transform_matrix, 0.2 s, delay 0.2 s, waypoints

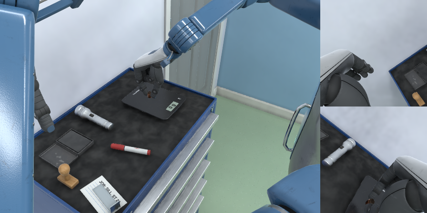R 683 -80 1053, -1 0 -100, 100 3 -1, 1, tips 21 51 176, 22 82 178, 10 64 89, -14 60 80, -31 59 72. L 654 396 1318, 0 0 -100, -100 0 0, 136, tips 21 15 175, 30 -148 177, 6 -149 178, -18 -150 173, -40 -147 146. Camera 202 588 1651, 42 -65 -63, -84 -54 0
right matrix: -0.034 0.999 -0.008 0.683 0.999 0.034 0.003 -0.080 0.004 -0.008 -1.000 1.053; gripper: 0.001; thumb: 0.021 0.051 0.176; index: 0.022 0.082 0.178; middle: 0.010 0.064 0.089; ring: -0.014 0.060 0.080; little: -0.031 0.059 0.072
left matrix: -0.001 -1.000 -0.003 0.654 -1.000 0.001 -0.001 0.396 0.001 0.003 -1.000 1.318; gripper: 0.136; thumb: 0.021 0.015 0.175; index: 0.030 -0.148 0.177; middle: 0.006 -0.149 0.178; ring: -0.018 -0.150 0.173; little: -0.040 -0.147 0.146

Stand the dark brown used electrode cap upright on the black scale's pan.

right matrix: -0.030 1.000 -0.005 0.716 1.000 0.030 0.003 -0.130 0.003 -0.005 -1.000 1.033; thumb: 0.023 0.065 0.172; index: 0.025 0.069 0.174; middle: 0.009 0.064 0.089; ring: -0.015 0.061 0.080
left matrix: 0.000 -1.000 -0.002 0.654 -1.000 0.000 0.000 0.397 0.000 0.002 -1.000 1.319
